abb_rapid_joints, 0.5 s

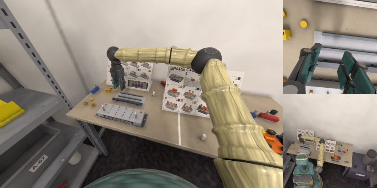R joints 109 11 82 87 -71 -87 -81, 723 170 102, -1 0 -100, -42 -91 0, 46. Torso joints 501. Base. Camera 136 1 501, 78 1 -63, 1 -100 0
MoveAbsJ [108.7,10.7,81.8,86.8,-70.7,-86.8,-80.8], vmax, fine, tool0;
g_MoveTo 45.6;
Set_torso [501.1];
Set_base [0.0,0.0,0.0];

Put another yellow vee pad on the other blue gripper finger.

MoveAbsJ [105.4,-2.8,83.0,67.0,-72.9,-89.1,-98.7], vmax, fine, tool0;
Set_torso [502.0];
